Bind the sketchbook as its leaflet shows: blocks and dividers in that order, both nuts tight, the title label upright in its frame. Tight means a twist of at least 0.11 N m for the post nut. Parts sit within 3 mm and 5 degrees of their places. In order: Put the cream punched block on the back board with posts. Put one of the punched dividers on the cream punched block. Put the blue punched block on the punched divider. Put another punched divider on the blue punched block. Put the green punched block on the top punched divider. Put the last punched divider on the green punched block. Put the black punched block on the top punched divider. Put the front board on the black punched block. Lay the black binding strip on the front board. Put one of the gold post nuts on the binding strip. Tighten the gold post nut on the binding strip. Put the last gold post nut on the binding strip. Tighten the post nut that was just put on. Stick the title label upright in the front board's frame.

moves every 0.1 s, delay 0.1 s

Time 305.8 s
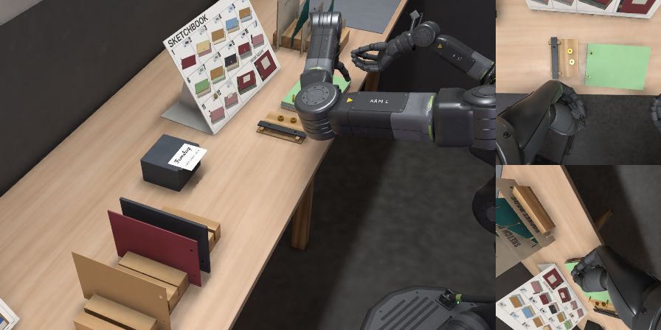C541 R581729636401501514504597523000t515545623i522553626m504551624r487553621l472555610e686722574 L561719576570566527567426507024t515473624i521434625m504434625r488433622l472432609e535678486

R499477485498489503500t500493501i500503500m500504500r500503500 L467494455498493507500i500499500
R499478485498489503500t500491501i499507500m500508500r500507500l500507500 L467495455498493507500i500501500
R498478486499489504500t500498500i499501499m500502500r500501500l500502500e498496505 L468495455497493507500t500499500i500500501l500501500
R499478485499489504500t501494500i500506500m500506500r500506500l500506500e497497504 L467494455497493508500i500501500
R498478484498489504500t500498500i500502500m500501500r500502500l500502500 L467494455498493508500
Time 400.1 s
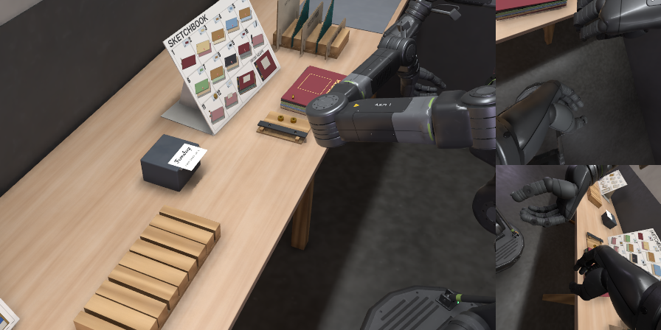C541 R607722608497600505426501433024t515527624i521567626m504567625r488567622l473569609e699675605 L626718570592538504536418456019t515470625i521436626m504437626r488436622l473434609e543688493

R503494497496501498500
R501497497
hold
hold
hold
B503503506
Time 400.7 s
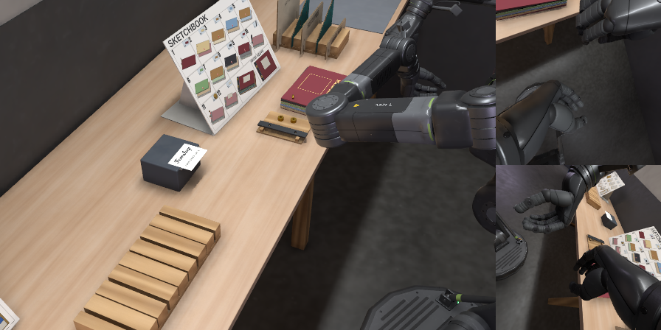C541 R609721607499600500425500434024t515527624i521567626m504567625r488567622l473569609e699674605 L626718570592538504536418456019t515470625i521436626m504437626r488436622l473434609e543688493

B509510520
R498499499500500499500 B516520537
B522528551
B526535561
B529539568
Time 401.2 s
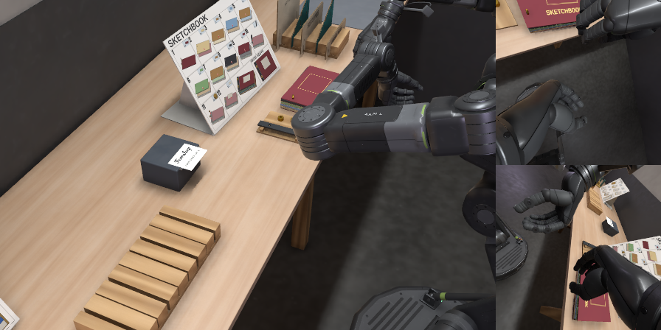C541 R583720600500600500433500425024t515527624i521567626m504567625r488567622l473569609e677674608 L605718566591538515541418460019t515470625i521436626m504437626r488436622l473434609e533688482

B530540571
B529538569
B526535563
B522529552
B517522540
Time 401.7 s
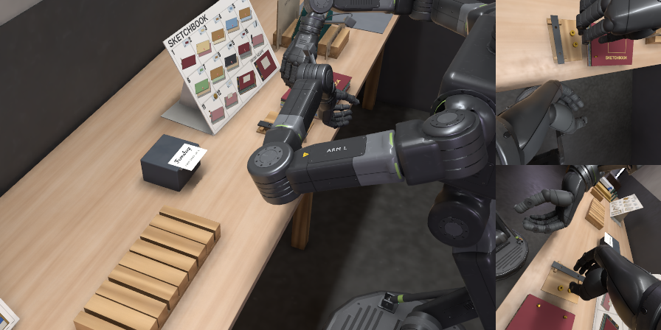C541 R532721577501600500454500411024t515527624i521567626m504567625r488567622l473569609e622674608 L561718549585538537549418471019t515470625i521436626m504437626r488436622l473434609e513688451

B510513524
hold
hold
hold
hold
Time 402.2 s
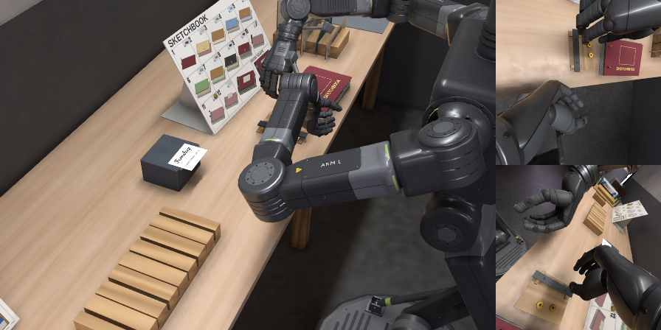C541 R522720570500600500459500409024t515527624i521567626m504567625r488567622l473569609e605674605 L553718543583538542551418474019t515470625i521436626m504437626r488436622l473434609e509688439

hold
hold
hold
hold
hold
